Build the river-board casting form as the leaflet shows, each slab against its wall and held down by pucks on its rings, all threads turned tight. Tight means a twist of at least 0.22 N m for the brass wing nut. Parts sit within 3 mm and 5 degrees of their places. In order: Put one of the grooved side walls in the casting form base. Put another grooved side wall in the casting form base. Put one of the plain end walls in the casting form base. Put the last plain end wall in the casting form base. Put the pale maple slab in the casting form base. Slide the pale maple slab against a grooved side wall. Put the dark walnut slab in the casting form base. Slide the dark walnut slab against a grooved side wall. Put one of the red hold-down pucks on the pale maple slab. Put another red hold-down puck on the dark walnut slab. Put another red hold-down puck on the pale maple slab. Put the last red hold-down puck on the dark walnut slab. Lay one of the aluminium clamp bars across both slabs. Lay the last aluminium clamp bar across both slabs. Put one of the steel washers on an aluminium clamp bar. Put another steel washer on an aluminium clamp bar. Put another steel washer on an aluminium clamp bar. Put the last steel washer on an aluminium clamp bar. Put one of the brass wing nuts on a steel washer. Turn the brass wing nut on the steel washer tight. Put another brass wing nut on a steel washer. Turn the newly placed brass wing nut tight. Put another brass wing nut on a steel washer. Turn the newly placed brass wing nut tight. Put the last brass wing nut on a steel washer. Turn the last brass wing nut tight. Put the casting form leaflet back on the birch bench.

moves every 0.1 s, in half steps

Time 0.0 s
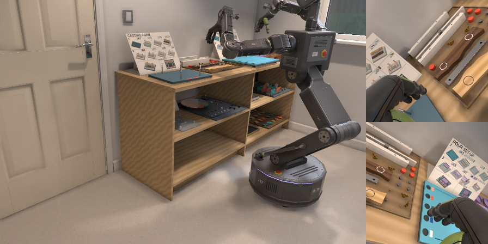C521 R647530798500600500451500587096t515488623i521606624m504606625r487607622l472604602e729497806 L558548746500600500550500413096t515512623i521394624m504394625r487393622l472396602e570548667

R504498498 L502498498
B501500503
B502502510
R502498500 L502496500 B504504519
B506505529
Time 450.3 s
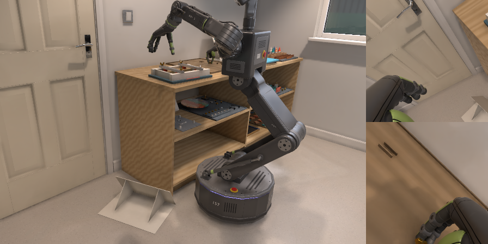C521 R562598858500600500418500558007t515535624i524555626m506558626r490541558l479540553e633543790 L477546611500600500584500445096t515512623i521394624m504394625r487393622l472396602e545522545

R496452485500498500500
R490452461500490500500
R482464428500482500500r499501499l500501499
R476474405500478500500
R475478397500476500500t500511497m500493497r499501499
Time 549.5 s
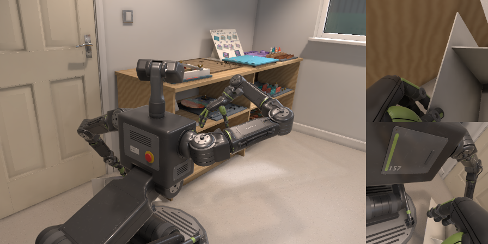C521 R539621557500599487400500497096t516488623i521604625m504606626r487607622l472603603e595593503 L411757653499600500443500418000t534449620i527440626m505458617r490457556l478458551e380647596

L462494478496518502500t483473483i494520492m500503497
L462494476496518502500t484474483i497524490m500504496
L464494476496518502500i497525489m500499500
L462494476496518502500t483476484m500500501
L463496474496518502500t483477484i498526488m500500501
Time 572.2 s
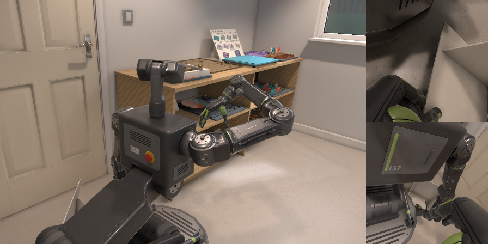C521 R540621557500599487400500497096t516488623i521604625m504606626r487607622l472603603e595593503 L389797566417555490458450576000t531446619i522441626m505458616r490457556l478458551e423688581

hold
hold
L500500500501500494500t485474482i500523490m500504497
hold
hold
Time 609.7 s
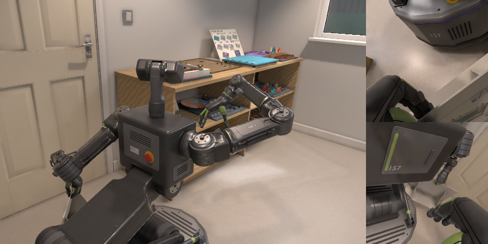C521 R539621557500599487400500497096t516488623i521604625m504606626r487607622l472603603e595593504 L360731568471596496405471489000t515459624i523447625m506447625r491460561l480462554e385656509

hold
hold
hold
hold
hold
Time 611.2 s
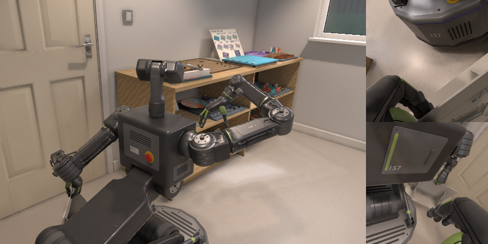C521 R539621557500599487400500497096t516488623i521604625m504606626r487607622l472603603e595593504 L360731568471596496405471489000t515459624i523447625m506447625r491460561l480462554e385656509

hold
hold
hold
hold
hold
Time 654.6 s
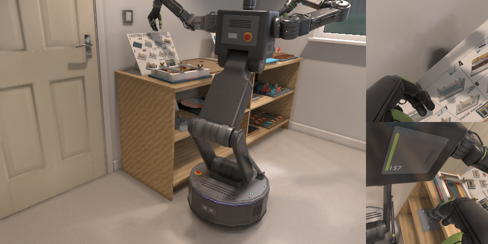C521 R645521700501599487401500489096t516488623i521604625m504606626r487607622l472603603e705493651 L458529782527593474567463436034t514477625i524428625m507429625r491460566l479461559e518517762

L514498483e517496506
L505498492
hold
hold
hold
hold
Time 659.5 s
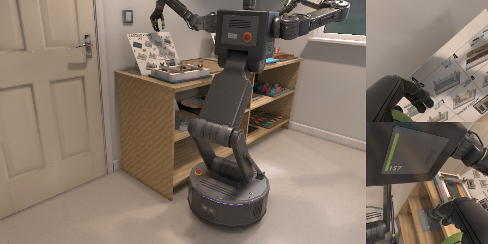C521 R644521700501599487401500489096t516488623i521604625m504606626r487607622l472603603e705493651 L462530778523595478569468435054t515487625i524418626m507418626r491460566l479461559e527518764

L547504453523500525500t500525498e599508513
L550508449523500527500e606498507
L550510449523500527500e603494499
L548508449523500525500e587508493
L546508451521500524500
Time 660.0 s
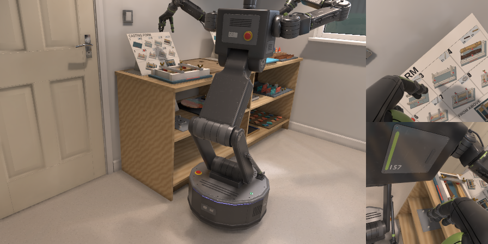C521 R644521700501599487401500489096t516488623i521604625m504606626r487607622l472603603e705492651 L474532766498600502573502432096t515512623i524395624m507394626r491460566l479461559e553519765

L539508458518500520500
L532502467514500516500
L522504478511500511500
L514502485507502507500
L505500490
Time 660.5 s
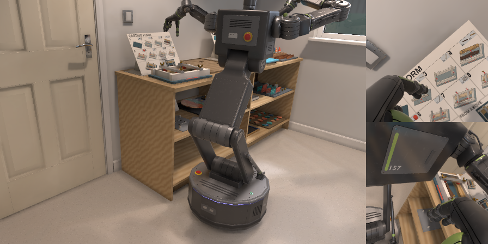C521 R644521700501599487401500489096t516488623i521604625m504606626r487607622l472603603e704493651 L482534760484598515571522433096t515512623i524395624m507394626r491460566l479461559e564525763

L501498494500500500500
hold
L500498498
hold
hold
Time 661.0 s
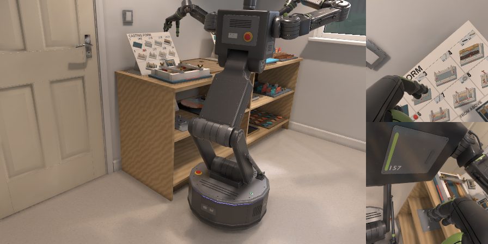C521 R644521700501599487401500489096t516488623i521604625m504606626r487607622l472603603e705493651 L482534759484598515571522433096t515512623i524395624m507394626r491460566l479461559e564525763

L500498498
hold
hold
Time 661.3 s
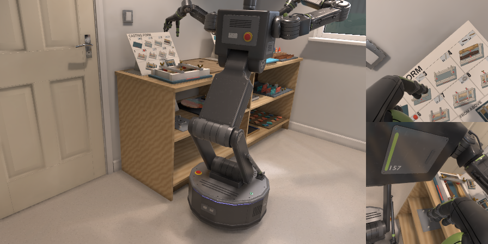C521 R644521700501599487401500489096t516488623i521604625m504606626r487607622l472603603e705493651 L482534760484598515571522433096t515512623i524395624m507394626r491460566l479461559e564525763

hold
hold
hold
hold
hold
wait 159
done
